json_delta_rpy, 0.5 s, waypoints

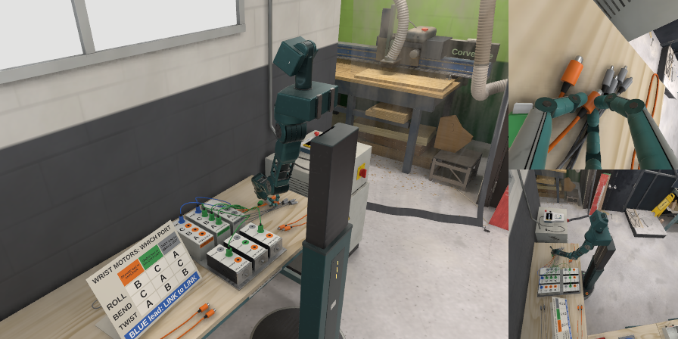R 386 -317 24, -32 -56 -76, -94 11 32, 15, tips 0 -19 152, 9 5 149, -15 9 151. Base. Camera -713 1184 1252, 56 -67 -48, -78 -63 -2

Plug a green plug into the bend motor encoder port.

{"arm": {"position": {"x": -0.2, "y": 0.1, "z": -0.6}, "rotation": {"roll": 0.1, "pitch": 0.0, "yaw": 0.0}, "grip": 0.01, "thumb": {"thumb_x": 0.0, "thumb_y": 3.6, "thumb_z": -1.6}, "index": {"index_x": 2.4, "index_y": 1.4, "index_z": 0.7}, "middle": {"middle_x": 2.8, "middle_y": -1.9, "middle_z": -0.9}}, "base": {"forward": -0.1, "left": 0.0, "turn_left": 0.0}}
